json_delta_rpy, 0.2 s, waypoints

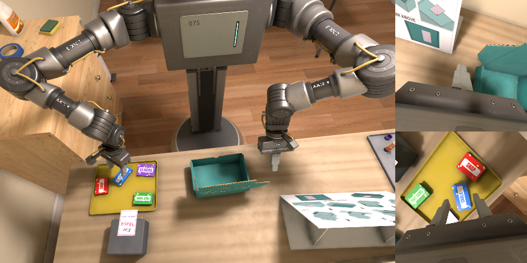R 445 -410 917, 25 -18 -95, -58 -81 0, 55. L 517 180 981, 57 1 -82, 3 -100 0, 0. Base. Camera 793 -97 1775, -49 2 -87, 9 100 -3

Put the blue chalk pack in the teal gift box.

{"right": {"position": {"x": -0.8, "y": 1.1, "z": -16.7}, "rotation": {"roll": 0.0, "pitch": 0.0, "yaw": 0.9}, "grip": 0.54}, "left": {"position": {"x": 0.0, "y": 0.1, "z": 0.1}, "rotation": {"roll": 0.1, "pitch": 0.1, "yaw": 0.0}}}
